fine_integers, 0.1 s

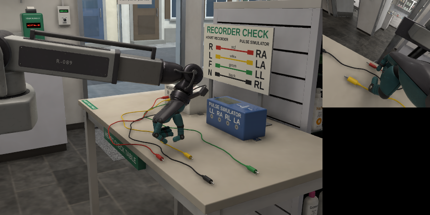R 491 -266 872, 0 -26 -97, -100 -2 0, 5, tips 17 30 104, 18 65 105, 7 36 87, -9 32 78, -18 32 70. Base. Camera 17 -1152 1270, 43 86 -27, 89 -45 0
49134,-26563,87216,21056,-20579,2714,514,1741,3037,10426,1810,6519,10462,660,3583,8700,-899,3165,7836,-1812,3193,6997,0,0,0

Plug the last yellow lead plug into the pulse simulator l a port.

49186,-26577,87177,21054,-20574,2705,461,1737,3042,10424,1807,6508,10453,657,3547,8646,-860,3065,7717,-1787,3214,7065,2566,-1374,-3
